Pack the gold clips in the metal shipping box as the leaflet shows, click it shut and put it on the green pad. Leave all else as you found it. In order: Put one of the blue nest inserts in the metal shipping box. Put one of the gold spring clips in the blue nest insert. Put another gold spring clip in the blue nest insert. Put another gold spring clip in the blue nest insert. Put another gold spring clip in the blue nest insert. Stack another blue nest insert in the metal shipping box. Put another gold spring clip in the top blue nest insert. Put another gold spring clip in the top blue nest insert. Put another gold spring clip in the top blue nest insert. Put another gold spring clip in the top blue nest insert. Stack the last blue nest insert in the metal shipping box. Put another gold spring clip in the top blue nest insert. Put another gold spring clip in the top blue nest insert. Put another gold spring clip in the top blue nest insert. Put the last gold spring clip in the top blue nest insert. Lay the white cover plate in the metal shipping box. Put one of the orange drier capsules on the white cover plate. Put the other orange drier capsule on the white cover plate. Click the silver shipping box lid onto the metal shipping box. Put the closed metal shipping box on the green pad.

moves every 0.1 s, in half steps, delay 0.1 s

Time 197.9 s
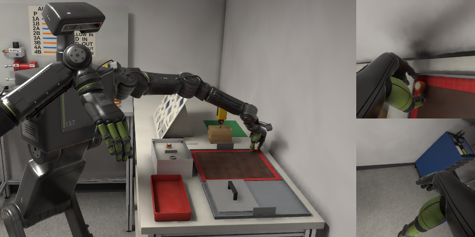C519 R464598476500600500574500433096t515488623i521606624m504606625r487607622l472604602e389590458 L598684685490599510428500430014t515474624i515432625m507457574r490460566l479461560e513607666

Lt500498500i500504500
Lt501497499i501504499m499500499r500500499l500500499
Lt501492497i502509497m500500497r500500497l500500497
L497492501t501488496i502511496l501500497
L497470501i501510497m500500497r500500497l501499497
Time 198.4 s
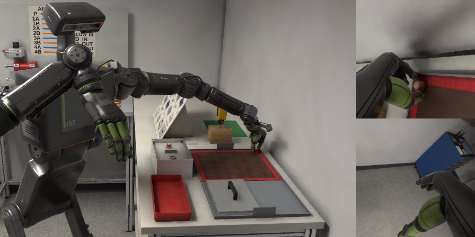C519 R464598476500600500574500433096t515488623i521606624m504606625r487607622l472604602e389590458 L598683685490599510428500430006t515468624i516438625m507457572r490460564l479461557e513606666

L494448494t501489497i501510497m500500497r500500497l501499497
L473442470499508502500m500500497
L448446443497516501500i502511497m500500497r500500497l500500498
L429450420497520501500m500500497r500500497l500500498
L416456401496524503500
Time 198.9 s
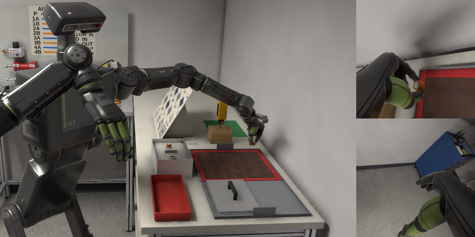C519 R463598476500600500574500433096t515488623i521606624m504606625r487607622l472604602e389590458 L587669671491599510420499439006t515468624i516437625m507457567r490460559l479460553e505595676

L408460395498526504500m500500497r500499497l500499498
L405460393499528502500
L408460392497528501500
L409460393499528502500m500499498r500499499l500499499
L409460393499528502500
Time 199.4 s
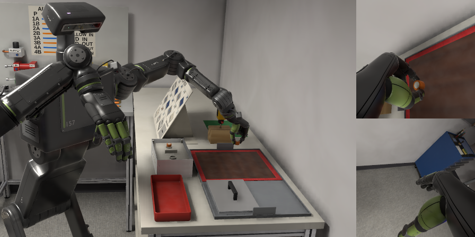C519 R463598476500600500574500433096t515488623i521606624m504606625r487607622l472604602e389590458 L562658642494599512407499462006t515468624i516437625m507456564r490459557l478459551e496585683

L408460392500526500500
L413462400501524498500m500499499r500499499
L422468409500524500500
L441476432500518500500
L463486458500510500500
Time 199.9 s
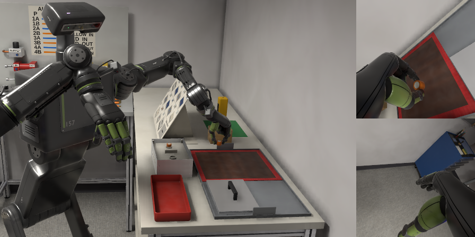C519 R463598475500600500574500433096t515488623i521606624m504606625r487607622l472604602e389590458 L544650620498599514402501480007t515468624i516437625m507455563r490458556l478458551e498587681

L480492478
L490496493499502502500
hold
hold
hold
hold
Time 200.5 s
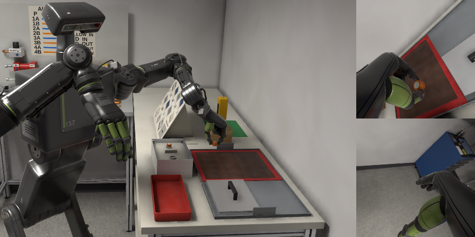C519 R464598476500600500574500433096t515488623i521606624m504606625r487607622l472604602e389590458 L542650617498599513402500483007t515468624i516437625m507455563r490458556l478458551e500589680

L498498499
L498500499
hold
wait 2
B495498500
B485492500
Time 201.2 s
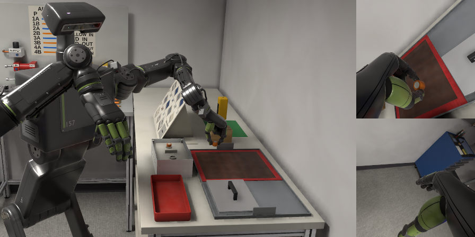C519 R463599476499600500574500433096t515488623i521606624m504606625r487607622l472604602e389590459 L542650617498599513402500483007t515468624i516437625m507455563r490458556l478458551e499589680

B472484500
B461478500
B453474501
B451472501
B454474500
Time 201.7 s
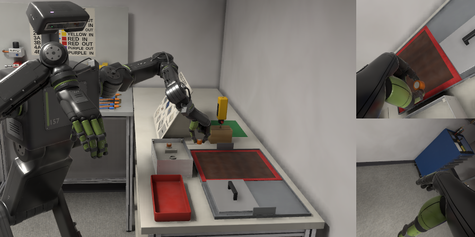C519 R437598482500600500574500433096t515488623i521606624m504606625r487607622l472604602e364590464 L516649623498599513402501482007t515468624i516437625m507455563r490458556l478458551e475588686

B460478500
B469483500
B482490500
hold
hold
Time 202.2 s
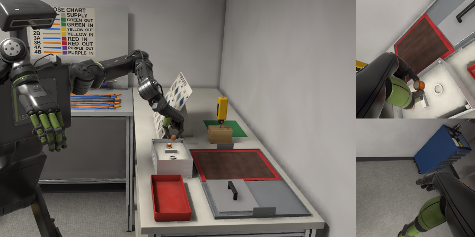C519 R422598485500600500574500433096t515488623i521606624m504606625r487607622l472604602e349590468 L500649627499599513402501482007t515468624i516437625m507455563r490458556l478458551e460589689

hold
hold
hold
hold
hold
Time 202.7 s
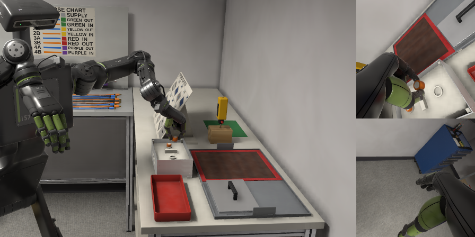C519 R424598485500600500574500433096t515488623i521606624m504606625r487607622l472604602e349590468 L502650626498599513402500482007t515468624i516437625m507455563r490458556l478458551e460589689

hold
hold
L504520497
L504540497
L501544498
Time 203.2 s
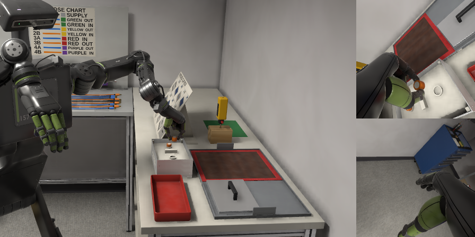C519 R424598485500600500574500433096t515488623i521606624m504606625r487607622l472604602e350590468 L503655626498599513402500482007t515468624i516437625m507455563r490458556l478458551e461590688

L498538499t502489497r499499500
L496530498
R496498500 L496522500
hold
L498500499
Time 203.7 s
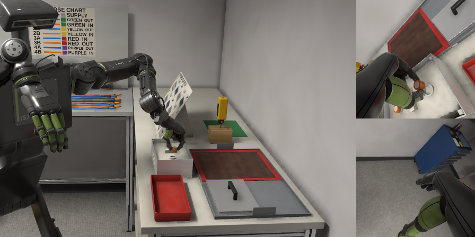C519 R424598485500600500574500433096t515488623i521606624m504606625r487607622l472604602e349590468 L503662626498599513402500482007t516468624i516437625m507455563r489457556l478458551e463592687

hold
hold
L491508500506502497500
L486520501511502492500
L489522503
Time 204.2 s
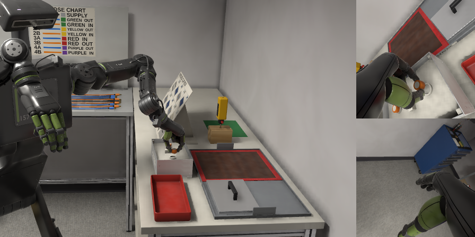C519 R424598485500600500574500433096t515488623i521606624m504606625r487607622l472604602e349590468 L502665626501599517401504483007t516468624i516437625m507455563r489457556l478458551e464594686

L495516502504500497500
L497508501
hold
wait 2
L496496500
L496496500499502502500
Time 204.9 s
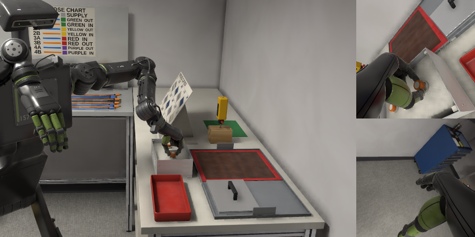C519 R424598485500600500574500433096t515488623i521606624m504606625r487607622l472604602e349590468 L501667626501598519401505484007t516468624i516437625m507455563r489457556l478458551e465595685

L496500500
L497502501
L497504501
L498504499t501492498i501508497
Lt500497499i500503499
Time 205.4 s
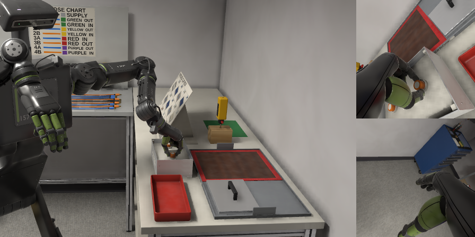C519 R424598485500600500574500433096t515488623i521606624m504606625r487607622l472604602e349590468 L501669626501598518401504484007t516468624i516437625m507455563r489457556l478458551e465595685

L497498501t500501500i500499500
Lt500503500i500497500
Lt500504500i500497500
Lt500503500
Lt500503500i500498500m500501503r500501502l500501502
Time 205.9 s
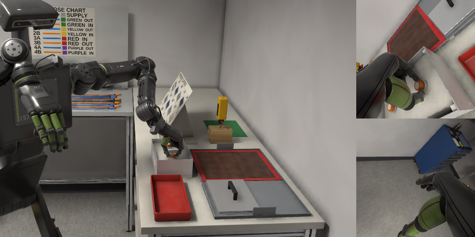C519 R424598485500600500574500433096t515488623i521606624m504606625r487607622l472604602e349590468 L501669626501598518401504484013t516472624i516434625m507455563r489457556l478458551e465595685

Lm500502507r501503504l500501503
Lt499502500i499498500m500502507r500502506l501502506
Lt499502501m500501507r500501505l500501504
Lm500500505r500501503l500500503
Lm499499503r500501503l500500502
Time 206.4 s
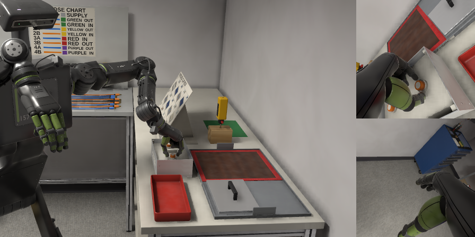C519 R424598485500600500574500433096t515488623i521606624m504606625r487607622l472604602e349590468 L501669626501598518401504484016t515475625i515431625m507457572r490460563l478460557e465595685

Lm499500502r500500502
L498494499m500500502r500500502
L498472499l501500501
L504450493m500499501r500500501
L538456466497500501500
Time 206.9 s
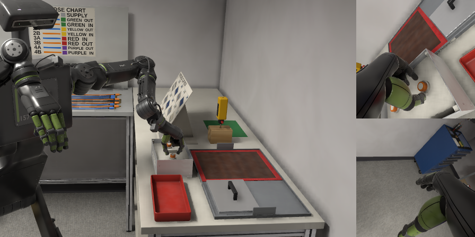C519 R424598485500600500574500433096t515488623i521606624m504606625r487607622l472604602e349590468 L503662625501598518401504484016t515475625i515431625m506457574r490460565l479460559e465594686

L578474435493500501500t500502500i500498501l500501501
L599488416491502500500
L605494413489502499500
L607494414489502499500e548550417
L604492415489502499500t500504500i500497500e545540411
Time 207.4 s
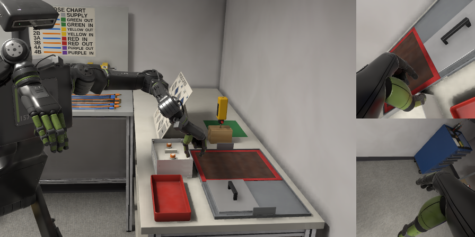C519 R424598485500600500574500433096t515488623i521606624m504606625r487607622l472604602e350590468 L532660602500600509401501485020t515477625i515429626m506456574r490460566l478461560e477609668

L601492416489502499500e542530404
L601494416489502499500e536526397
L594508421490502497500
L578526435493502496500
L549540458495500497500
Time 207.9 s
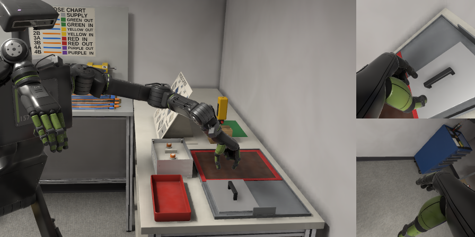C519 R424598485500600500574500433096t515488623i521606624m504606625r487607622l472604602e349590468 L556663581499600501401499487025t515481625i515426626m506456575r490460566l478461560e486616642

L520546483
L504530497
hold
L497498501
hold
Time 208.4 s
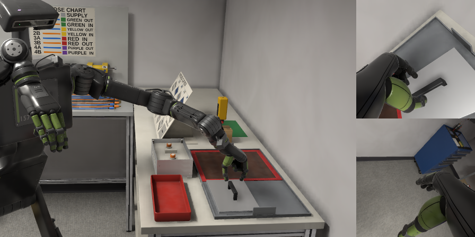C519 R424598485500600500574500433096t515488623i521606624m504606625r487607622l472604602e349590468 L558669580500600500401500487025t515481625i515426626m506456575r490460566l478461560e486618638

L498502499
L497524494498502499500
L495546488t500497499i500503499
L495554493t501492499i501508499m500500499l501500499
L495548497t500494500i500506500m500501500l501500500
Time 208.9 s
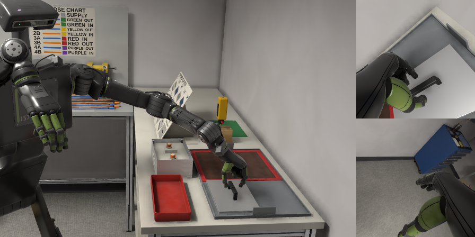C519 R424598485500600500574500433096t515488623i521606624m504606625r487607622l472604602e349590468 L558678578500600500401500487020t515478624i515429625m506456574r490460566l478461559e485622636

L496530503501500498500i500504500m500501500
Lt499497500i499504500m500500501
L496500503t500496500i500505500m500499500
L496498503t500495500i500505500
L498498504t500496500i500505500
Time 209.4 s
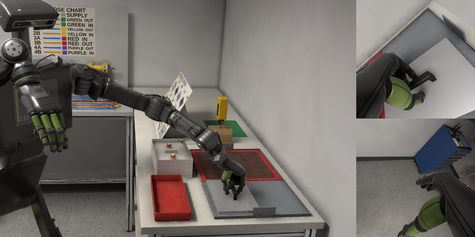C519 R424598485500600500574500433096t515488623i521606624m504606625r487607622l472604602e349590468 L558682579501600500401500487010t515471624i515436626m506456574r490460566l479461559e484624636

L497498505t500496500i500506500
Lt500496500i501506500
L495498504t500496500i501506500
L495500504t500496500i501507500
Lt500495500i501507500
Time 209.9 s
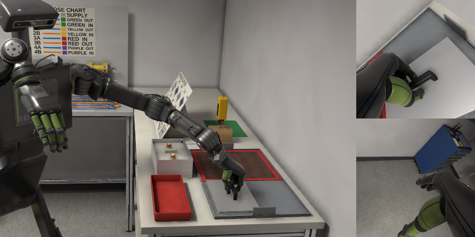C519 R424598485500600500574500433096t515488623i521606624m504606625r487607622l472604602e349590468 L557682580501600500401501487000t515465624i516443627m506456574r490460566l479461559e484624637

L496500503t500495500i501507499
Lt500495500i500504499
Lt500493498i501511497
Lt502479491i504524489m500500497r500499498l500499498
L497496501t504468483i507536480r500500497l500500497
L497474501t505464480i508538477m500500497
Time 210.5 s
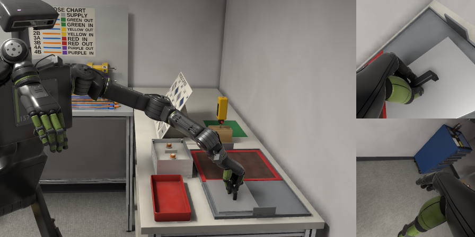C519 R424598485500600500574500433096t515488623i521606624m504606625r487607622l472604602e349590468 L557682580500600500401500487000t515462624i517448626m506456573r490460565l479461558e484624637

L494446506i507535479m500500497r500500497l501500497
L484422535t505465481i507534479m500500497r500500497e505462546
L469410567497500501500m500500497l501499498
L455410594497498501500m500500497r500500497l500500498
L442422610499498502500
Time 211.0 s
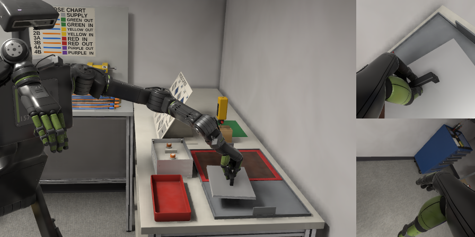C519 R424598485500600500574500433096t515488623i521606624m504606625r487607622l472604602e349590468 L551663593501600499401500487000t514461624i517449625m506456568r490460560l479460554e483614654

L426438615498498504500m500500497r500499497l500500498
L412454612
L398470607i507534480m500500497l500499498
L390482600499498502500
L387490594498498504500t507466482m500499498r500499499l500499499e407402578
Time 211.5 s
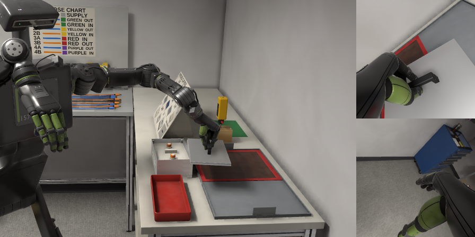C519 R424598485500600500574500433096t515488623i521606624m504606625r487607622l472604602e349590468 L530653620500600498401500486000t514461624i517449625m506456564r490459557l479460552e464592686

L384496590
L394502584498498504500
L407508578497498505500t507465481i507533480r499499499l500499500
L438518562497498505500
L466524543497500505500
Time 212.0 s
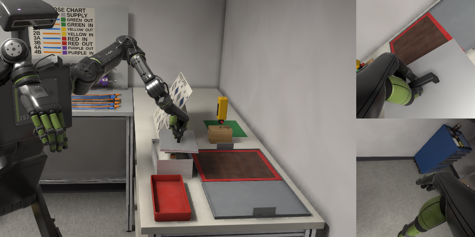C519 R423598485500600500574500433096t515488623i521606624m504606625r487607622l472604602e349590468 L503655642497600496401497484000t514462624i517450625m506455563r490458556l478459551e439571698

L486516522498500504500
hold
L497498501
hold
L496498498500498500500
